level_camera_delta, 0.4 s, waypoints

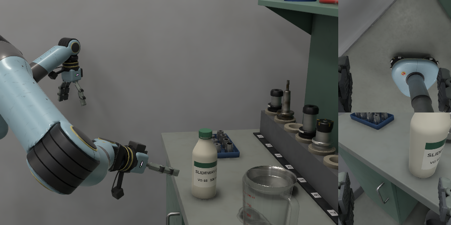R -23 488 1086, 59 42 69, 74 5 -67, 104. L -390 465 1646, 0 100 0, 79 0 -62, 104. Camera 599, 0 29 96, 100 0 0

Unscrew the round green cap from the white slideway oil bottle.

R559490494485531510500 L500500500
